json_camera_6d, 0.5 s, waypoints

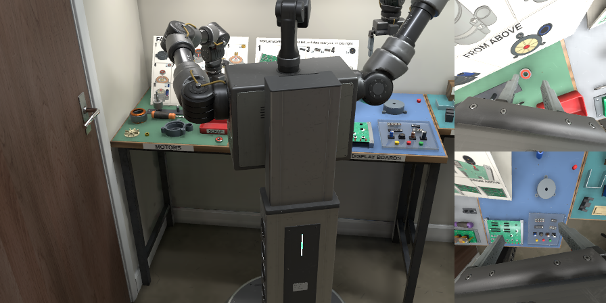R 589 -368 1888, 4 86 51, 99 -9 7, 110. L -49 -216 2126, 5 86 51, 66 36 -66, 46. Base. Camera 962, -4 -86 -51
{"right": {"position": [0.589, -0.368, 1.888], "rotation": [-0.107, -0.506, 0.856, 0.993, -0.093, 0.070], "gripper": 0.110}, "left": {"position": [-0.049, -0.216, 2.126], "rotation": [0.747, -0.369, 0.553, 0.663, 0.355, -0.658], "gripper": 0.046}, "base": [0.000, 0.000, 0.000]}

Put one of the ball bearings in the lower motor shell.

{"right": {"position": [0.589, -0.368, 1.888], "rotation": [-0.107, -0.507, 0.856, 0.993, -0.093, 0.069], "gripper": 0.110}, "left": {"position": [-0.059, -0.208, 2.138], "rotation": [0.578, -0.440, 0.687, 0.814, 0.263, -0.517], "gripper": 0.046}, "base": [0.000, 0.000, 0.000]}
